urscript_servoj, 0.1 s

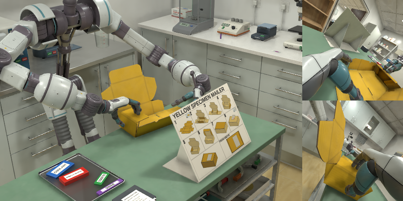R joints 104 56 -119 107 -5 22 73, 600 -92 958, 10 47 -88, 17 86 48, 73, tips 21 11 153, 30 105 155, 6 104 154. L joints 40 44 -30 81 122 -57 -10, 679 209 920, -31 -87 -39, -93 36 -5, 119, tips 21 14 152, 30 -130 154, 6 -130 155. Torso joints 529. Base. Camera 1962 -1328 1905, -63 65 -42, 72 69 -2
servoj([1.8131, 0.9806, -2.0798, 1.8752, -0.0955, 0.3855, 1.2749]) # right
rq_move(98) # right
set_thumb([0.021, 0.011, 0.153]) # right
set_index([0.030, 0.105, 0.155]) # right
set_middle([0.006, 0.104, 0.154]) # right
servoj([0.6952, 0.7671, -0.5178, 1.4147, 2.1266, -0.9991, -0.1715]) # left
rq_move(0) # left
set_thumb([0.021, 0.014, 0.152]) # left
set_index([0.030, -0.130, 0.154]) # left
set_middle([0.006, -0.130, 0.155]) # left
set_torso([0.529])
set_base([0.000, 0.000, 0.0000])

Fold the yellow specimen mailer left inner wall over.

servoj([1.8197, 0.9764, -2.0907, 1.8725, -0.0995, 0.3835, 1.2829]) # right
rq_move(106) # right
set_middle([0.006, 0.097, 0.154]) # right
servoj([0.6810, 0.7680, -0.5102, 1.4226, 2.1282, -0.9789, -0.1660]) # left
set_middle([0.006, -0.130, 0.154]) # left
